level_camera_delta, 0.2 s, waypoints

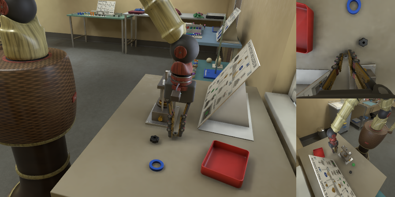R 108 432 635, 0 100 0, -97 0 25, 18. Base. Camera 1263, 1 44 90, 100 -3 0

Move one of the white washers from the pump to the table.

R499507502500500500492 B500500500
